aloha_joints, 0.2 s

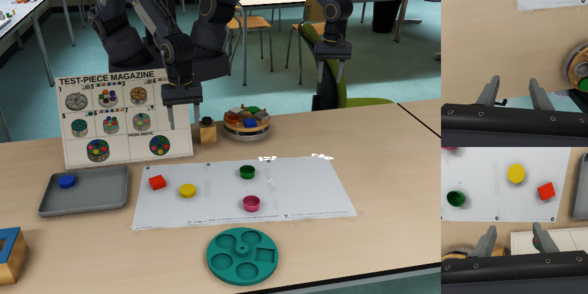R joints -26 61 -12 72 -10 55 31, 557 -19 185, 0 0 -100, -8 -100 0, 60. L joints 27 33 -8 83 -15 54 -47, 451 491 220, 0 0 -100, -35 -94 0, 49. Torso joints 580. Base. Camera 1547 -139 722, -83 19 -53, 24 97 -3
[0.478, 0.575, -0.148, 1.447, -0.258, 0.943, -0.813, 0.45, -0.461, 1.070, -0.211, 1.253, -0.177, 0.954, 0.542, 0.55, 0.580, 0.000, 0.000, 0.000]

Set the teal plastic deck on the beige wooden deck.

[0.479, 0.580, -0.147, 1.442, -0.257, 0.946, -0.815, 0.45, -0.461, 1.073, -0.211, 1.249, -0.177, 0.956, 0.542, 0.55, 0.580, 0.003, 0.007, -0.026]
